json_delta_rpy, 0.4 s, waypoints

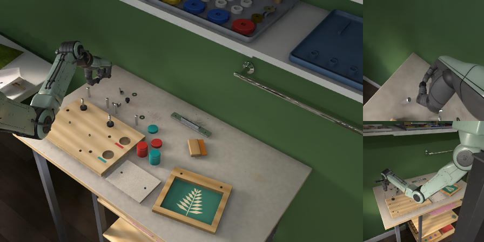R 649 424 66, 2 0 -100, 97 24 2, 5, tips 23 38 128, 24 71 130, 8 54 76, -13 51 68. Base. Camera 19 -813 1148, 48 54 -69, 77 -63 5

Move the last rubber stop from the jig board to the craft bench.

{"arm": {"position": {"x": 39.2, "y": 14.1, "z": -42.0}, "rotation": {"roll": 0.5, "pitch": -0.7, "yaw": -0.1}, "grip": 0.00, "thumb": {"thumb_x": 0.6, "thumb_y": 4.4, "thumb_z": -1.9}, "index": {"index_x": 0.9, "index_y": -5.3, "index_z": -2.6}, "middle": {"middle_x": 0.0, "middle_y": 0.1, "middle_z": 0.2}, "ring": {"ring_x": 0.0, "ring_y": -0.8, "ring_z": 0.5}}, "base": {"forward": 0.1, "left": 0.0, "turn_left": 0.0}}
